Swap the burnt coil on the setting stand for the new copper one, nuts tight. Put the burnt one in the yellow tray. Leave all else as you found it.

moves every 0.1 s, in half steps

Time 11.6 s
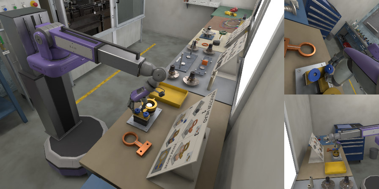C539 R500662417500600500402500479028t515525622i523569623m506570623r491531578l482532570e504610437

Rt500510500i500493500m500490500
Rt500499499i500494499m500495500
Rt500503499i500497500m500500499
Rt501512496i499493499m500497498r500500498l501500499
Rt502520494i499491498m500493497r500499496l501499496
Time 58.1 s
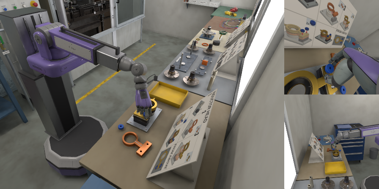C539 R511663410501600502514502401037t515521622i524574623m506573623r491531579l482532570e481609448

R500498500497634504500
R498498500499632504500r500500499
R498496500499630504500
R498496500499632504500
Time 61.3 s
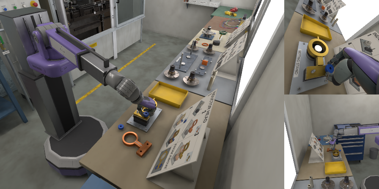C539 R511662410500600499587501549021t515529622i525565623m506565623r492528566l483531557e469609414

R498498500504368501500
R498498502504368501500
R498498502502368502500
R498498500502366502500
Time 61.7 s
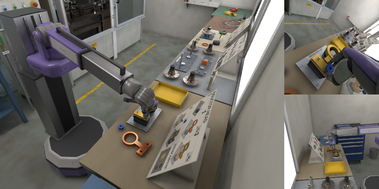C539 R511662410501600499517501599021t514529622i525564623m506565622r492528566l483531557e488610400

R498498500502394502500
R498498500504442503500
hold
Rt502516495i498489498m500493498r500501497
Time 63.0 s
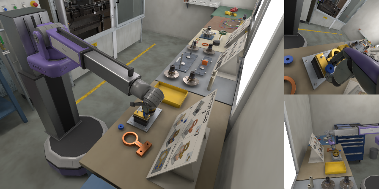C539 R511662410499600500505500600028t515525622i525568623m507569623r492528566l483531557e496610398

R498500502498610500500t501496500m500508499r499501505l499500505
R496498501500626498500t500498500i499504500m500504500r499501505l499500508
R496496501500630498500l500500504
R498496500498632498500r500501503l500500505
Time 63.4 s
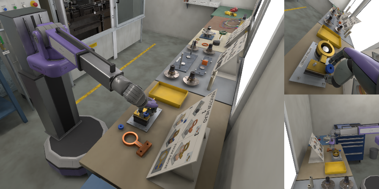C539 R511662410499600500570501571037t515521622i524574623m507574623r491529572l482531564e477610405

R498496502498632498500r500501503l500500505
R498496502498630498500r500501503
R498498502498630498500r500501503l500501502
R498498502496626497500r500501502l501501502
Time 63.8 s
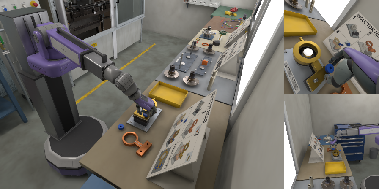C539 R511663410499600502598502479037t515521622i524574623m507574623r492531577l482531569e465609424

R498498502496620497500
R500496502496616499500l500501502
R502496502496616499500
R502496502496620501500
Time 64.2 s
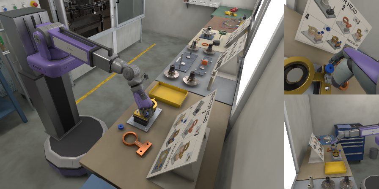C539 R511662410500600502553502415037t515521622i524574623m507574623r491531578l482532570e469609442

R500498500496626501500
R500498498498630502500
R500498498498632502500
R500498500499632504500
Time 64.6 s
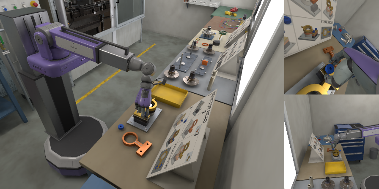C539 R511663410502600501469502405037t515521622i524574623m507574623r491531578l482532570e489610448

R498498500499632504500
R498498500501632504500
R498496500501632504500
R500496500501604504500
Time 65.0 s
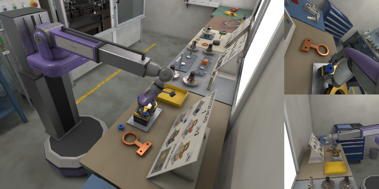C539 R511663410501600500407501464037t515521622i524574623m507574623r491531578l482532570e510610437

R500496500501556504500
hold
R496496499
hold
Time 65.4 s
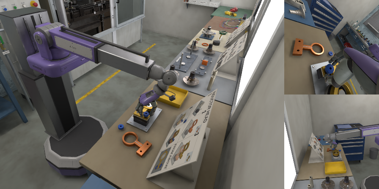C539 R511662410500600500402500478037t515521622i524574623m507574623r491531578l482532570e515610431

R498498500500500500500
hold
Rt500504500i500493500m500497500
R498498500500498500500t500507500i500492500m500493500
R498498500500494500500t500510500i500491499m500491500
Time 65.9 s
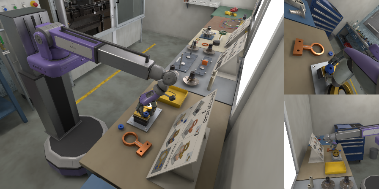C539 R511662410500600500402500478029t515525622i524568623m506571623r491531578l482532570e515610431

R498498500500494500500t500510500i500492499m500490500
R496498499500484500500t501504498m500500499l501500500
R498498500500466500500t501510496i499491498m499498498r500499496l501500497
R498498500500436498500t502517493i498488497m499494496l502499496
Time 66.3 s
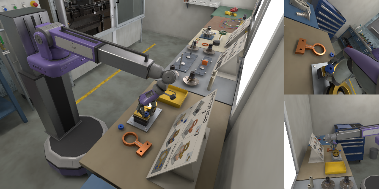C539 R511662410500600500406500466023t515528622i524565623m506566622r492531577l482532569e514610434

R498498500500404498500r500499496l502499496
R498496502498380498500t502517494i498487497m500493498r500499496l502499496
R498496502498372500500r500499496l501499496
R498496500498370500500r500499496l501499496
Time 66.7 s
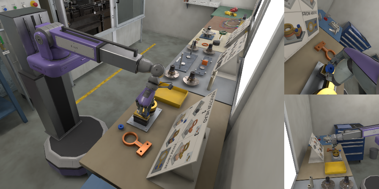C539 R511663410500600501453501412021t514529621i524565623m506565622r492530573l483531563e498610446

R498496500498370498500m500494498r500499496l501500496
R496498499500370498500t503517494r500499496
R496498501500368498500t503518494m500495498r500499496l500500498
R498498502501374496500r500499496l500500498
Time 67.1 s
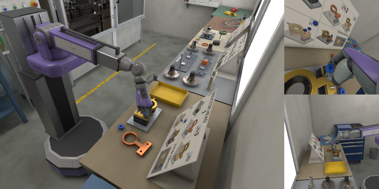C539 R511662410498600501540501408021t515529621i524565623m506565622r492529568l484530559e476609446

R498498500501380496500
R496498499501384496500r500500497l500501499
R498498500500384498500
R498498500502380498500
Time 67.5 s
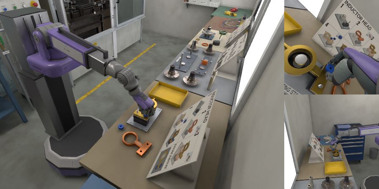C539 R511662410499600499594501465021t515529621i524565623m506565622r492528565l483531557e464609432

R498498500504374499500t503517494i498486497r500501497
R498498500504372499500
R498498500504368499500
R498498500504366499500
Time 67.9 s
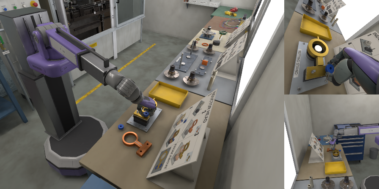C539 R511662410500600498587501548021t514528621i524564623m506565622r492529564l483531557e470610412

R498498500504368501500
R498498500504370503500
R498498500502368502500
R498498500502378502500
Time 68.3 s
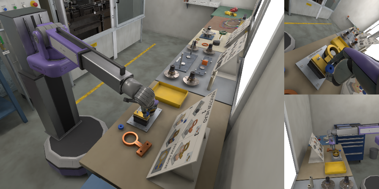C539 R511662410501600499517501598021t514528621i524564623m506565622r492529564l483531557e490610399

R498496500502416502500
hold
R498498500502492502500
hold
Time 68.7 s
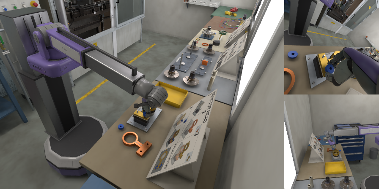C539 R511662410501600500481501598021t515528622i524564623m506564622r492529564l483531557e500610400

hold
R498498500500502502500t501509498i499494499m500498500r500500499
R498498500500506502500t499500500i500499500m500501500r500500501l501500500
R498498500500506500500t500499500i500501500r499500500l499500500
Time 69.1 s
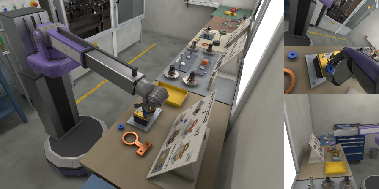C539 R511662410500600500481500598022t515527622i524564623m506565622r492529564l483531557e500610399

R498498500500510498500r500500499l499500500
R498498500500524500500t501500500i500501500m500501500r500500499l500500501
R498498500500546500500t500499500m500501500l501500500
R498498500500580500500t501495500i499505500m500505500r500500501l501500501
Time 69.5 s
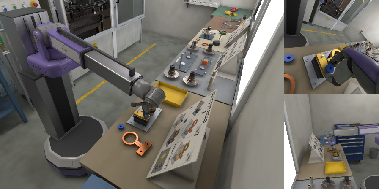C539 R511662410500600500498500600025t514526622i525566623m506567622r492529564l482531557e496610399

R496498501500610498500t501493500i499510499m500507501r499501505l500500506
R496498501500626498500t500496500i499508499r499501506l500500509
R496496501500630498500t500499500i500503499
R498496500498630498500t500501500r500500506l500501506
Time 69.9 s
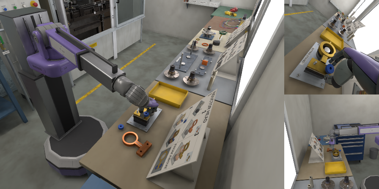C539 R511662410499600500570500571038t515520622i524575623m506573623r492530571l482531564e477610405

R496496501498632498500r500500505l500502504
R498498502498632498500r500501504l500502504
R498498502498630498500r500501503
R498498502496626497500
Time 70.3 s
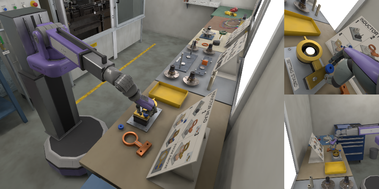C539 R511662410499600501599501490037t515521622i524574623m506573623r492531577l482533568e465609425

R498496502496618497500l500500501
R500496502496616499500l500500502
R500496502498616500500
R500498502498622502500
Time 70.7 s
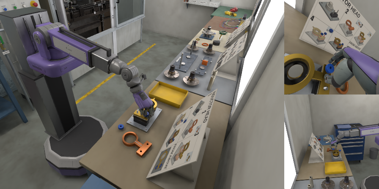C539 R511662410500600502561502421037t515521622i524574623m506573623r492531578l482533570e470609442

R500498500496626501500
R500498498496630501500
R500496498498632502500
R500496498499632504500
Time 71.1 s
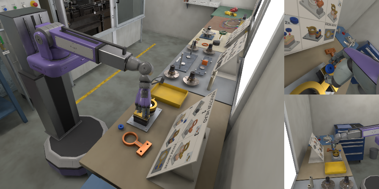C539 R511662410502600501479501402037t515521622i524574623m506573623r492531578l482533570e489610448

R500498500499632504500
R498498500499632504500
R498498500501632504500
R498496500501604504500
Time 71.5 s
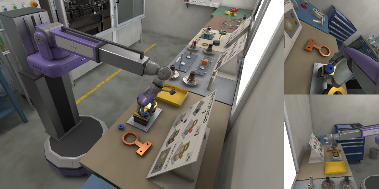C539 R511662410502600499411501455037t515521622i524574623m506573623r492531578l482533570e511610437

R498496500502558502500
hold
hold
hold
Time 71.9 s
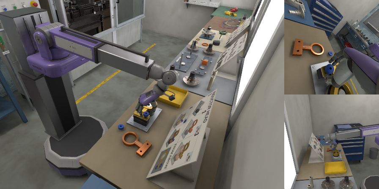C539 R511662410501600500402501479037t515521622i524574623m506573623r492531578l482533570e515610431

R498498500502496500500t500502500m500498500
Rt500505500i500496500m500495500
R498496500500494500500t500508500i500493500m500492500
R498496500500490500500t500510500i500490500m500490500
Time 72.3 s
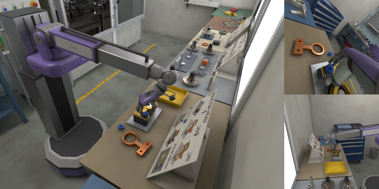C539 R511662410500600500403500477031t515524622i524572623m506570623r492531578l482533570e515610432

R498498500500474500500t500506500i500490500m500495500
R498498500500454500500t500498500i500498501m501500500
R498500500500420500500t500507497i499499499m500496498r500500499l501500500
R498500500500390500500t501515495i498495499m500492497r500499496l501499497
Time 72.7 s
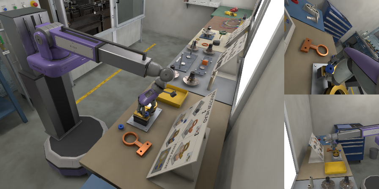C539 R511662410500600501411500455024t515527623i524566623m506566623r492531578l482533570e510610438

R498498502498374500500t502520493i499492498m500490496l502499496
R498498500498368498500t502518494r500499496l502499496
R498498500498368498500t501518494i499491498m500489496r500499496l502499496
R498498500500368498500r500499496l501499496
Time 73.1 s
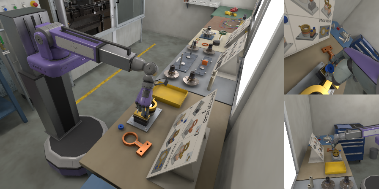C539 R511662410499600501485501401021t515529622i524566623m506565623r492530574l483531565e489610448

R498498500500370498500r500499496l501499496
R498498500501370496500r500499496l501499496
R498498500501376496500r500499496
R498498500501382496500r500499496l500500498
